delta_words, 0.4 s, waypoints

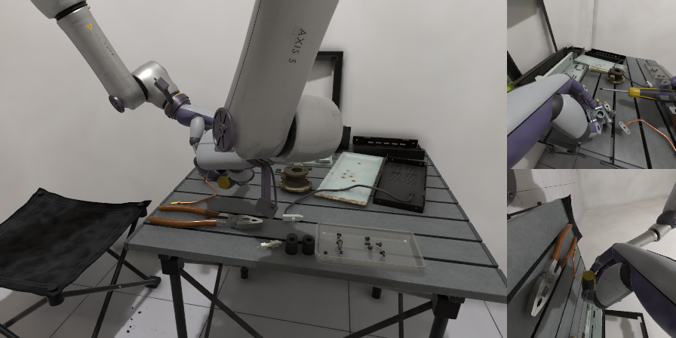R -45 261 555, 9 70 71, -95 -17 28, 20, tips 16 32 137, 24 69 138, 6 68 138, -11 29 81. L -82 297 710, 19 78 -59, -95 0 -30, 30, tips 17 -29 136, 24 -73 137, 6 -79 137, -11 -28 70. Camera 320, 0 40 91, 100 1 0

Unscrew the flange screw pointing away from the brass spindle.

R right 2 up 70 away 6 tipnear 3 ccw 1 tipright 1 close 15t500513497i500493498m500493498r500499492 L left 1 down 5 near 2 tipaway 0 close 15t497479494i501505499m499517493r500500500
